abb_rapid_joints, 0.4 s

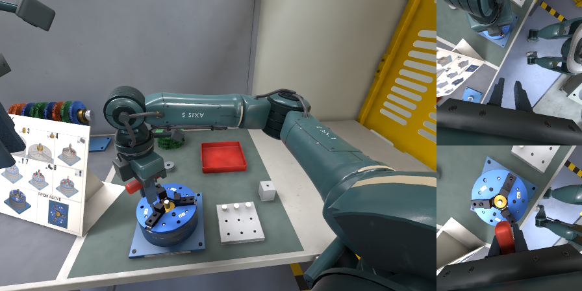R joints 86 34 -80 103 -90 97 149, 442 -114 168, -1 3 -100, -99 -17 0, 17. L joints 132 17 -99 87 -51 96 -36, 399 31 380, 0 0 -100, -96 27 0, 22. Torso joints 419. Base. Head -37 34. Camera 100 -53 515, 66 -50 -57, -60 -80 0
T_ROB_R: MoveAbsJ [86.5,34.4,-79.8,103.4,-90.0,97.4,149.1], vmax, fine, tool0;
T_ROB_R: g_MoveTo 17.3;
T_ROB_L: MoveAbsJ [131.8,17.4,-99.0,87.4,-50.7,96.2,-36.5], vmax, fine, tool0;
T_ROB_L: g_MoveTo 21.9;
Set_torso [418.7];
Set_base [0.0,0.0,0.0];
Set_head [-37.1,34.5];

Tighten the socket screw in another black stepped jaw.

T_ROB_R: MoveAbsJ [86.6,33.5,-79.5,102.1,-89.4,99.0,105.8], vmax, fine, tool0;
T_ROB_R: g_MoveTo 0.0;
T_ROB_L: MoveAbsJ [131.8,17.4,-99.0,87.5,-50.7,96.1,-36.5], vmax, fine, tool0;
Set_base [0.1,-0.2,0.0];
